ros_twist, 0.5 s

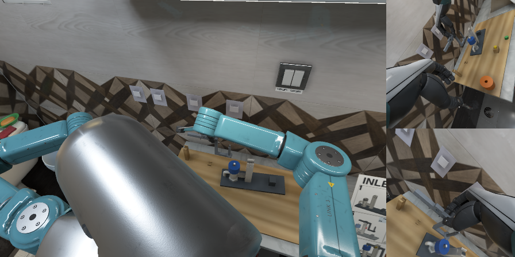R 500 46 232, 1 2 -100, 100 2 1, 4, tips 15 37 124, 23 56 125, 6 56 125. L 359 279 238, 0 0 -100, -83 56 0, 46, tips 15 -16 125, 24 -78 126, 7 -77 125. Base. Camera 7 -111 848, 62 29 -73, 33 -94 -9

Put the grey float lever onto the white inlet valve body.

right_twist: {linear: {x: -0.064, y: -0.200, z: 0.070}, angular: {x: 0.00, y: 0.00, z: 0.07}}
right_gripper: {position: 0.000}
right_thumb: {thumb_x: 0.000, thumb_y: 0.000, thumb_z: 0.000}
right_index: {index_x: 0.000, index_y: 0.000, index_z: 0.000}
right_middle: {middle_x: 0.000, middle_y: 0.000, middle_z: 0.000}
left_twist: {linear: {x: 0.000, y: 0.000, z: 0.000}, angular: {x: 0.00, y: 0.00, z: 0.00}}
left_gripper: {position: 0.046}
left_thumb: {thumb_x: 0.000, thumb_y: 0.000, thumb_z: 0.000}
left_index: {index_x: 0.000, index_y: 0.000, index_z: 0.000}
left_middle: {middle_x: 0.000, middle_y: 0.000, middle_z: 0.000}
cmd_vel: {linear: {x: 0.000, y: 0.000}, angular: {z: 0.000}}
